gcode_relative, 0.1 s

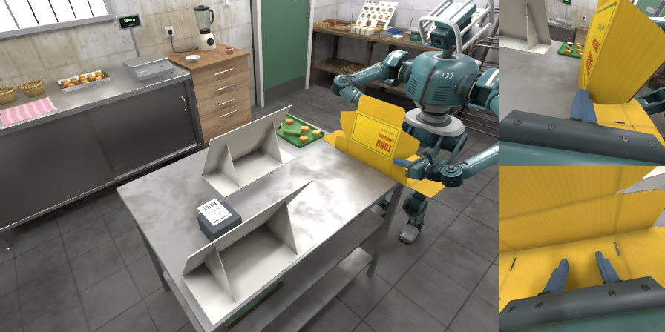R 463 -42 838, 81 1 -58, 1 -100 0, 50. L 544 128 918, -11 -96 -25, -99 12 0, 0. Base. Camera 1557 526 1634, -46 -65 -60, -79 61 -6

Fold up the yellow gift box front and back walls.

T2 G91 G1 X-9.6 Y-3.7 Z-5.1 A2.7 B-0.7 C-3.6 S0.0
